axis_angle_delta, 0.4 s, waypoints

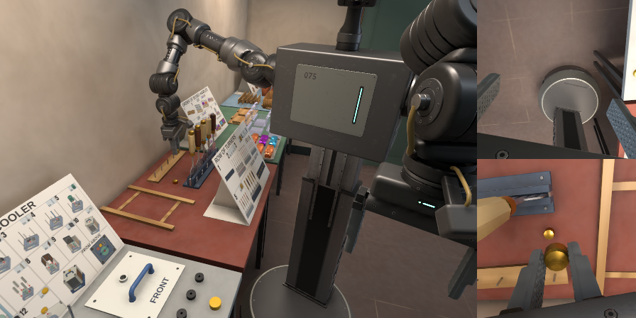R 151 -598 197, -9 2 -100, 90 43 -8, 24. L 582 252 465, 0 0 -100, 0 -100 0, 110. Camera 917 219 747, -74 -48 -47, -56 83 3

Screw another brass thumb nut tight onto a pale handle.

right position: -9.6 -5.5 6.0; rotation: 0.06 -0.02 1.00 38.4; gripper: 0.0
left position: 0.0 0.0 0.0
